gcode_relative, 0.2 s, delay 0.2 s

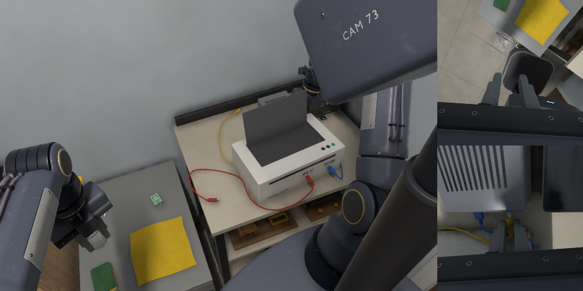R 495 -419 59, 7 25 -97, -24 -94 -26, 11. L 332 298 268, -2 1 -100, 26 -97 -1, 27. Base. Camera -61 205 825, 60 -32 -74, -54 -83 -9

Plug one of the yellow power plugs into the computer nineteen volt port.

T1 G91 G1 X0.6 Y0.4 Z-3.9 A0.0 B0.0 C0.0 S0.0
